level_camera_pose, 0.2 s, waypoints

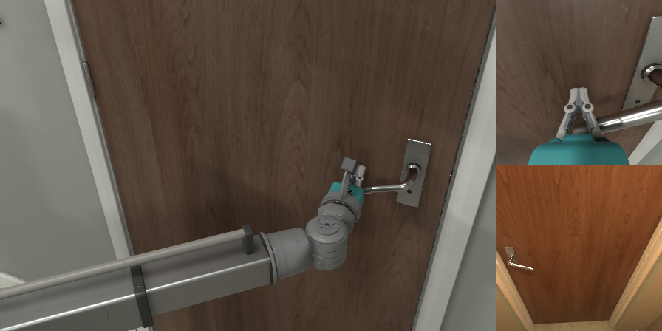R 182 648 780, 41 0 91, 91 0 -41, 0. Camera 1641, -2 63 78, 100 4 0
R546662445541500591591500459000

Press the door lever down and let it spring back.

R546662446541500591591500459000
